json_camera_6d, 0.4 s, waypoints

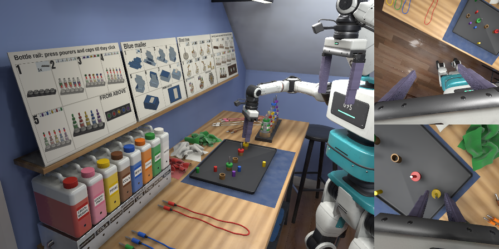R 322 72 1555, -9 94 33, -10 -34 93, 46. L 456 -93 876, 0 94 34, -12 -34 93, 128. Base. Camera 1548, 0 -94 -34
{"right": {"position": [0.322, 0.072, 1.555], "rotation": [-0.991, -0.048, -0.122, -0.099, -0.342, 0.934], "gripper": 0.046}, "left": {"position": [0.456, -0.093, 0.876], "rotation": [-0.993, 0.041, -0.114, -0.121, -0.339, 0.933], "gripper": 0.128}, "base": [0.000, 0.000, 0.000]}

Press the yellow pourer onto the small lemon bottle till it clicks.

{"right": {"position": [0.324, 0.086, 1.561], "rotation": [-0.993, -0.049, -0.111, -0.088, -0.339, 0.937], "gripper": 0.046}, "left": {"position": [0.456, -0.093, 0.876], "rotation": [-0.993, 0.041, -0.114, -0.121, -0.338, 0.933], "gripper": 0.128}, "base": [0.000, 0.000, 0.000]}
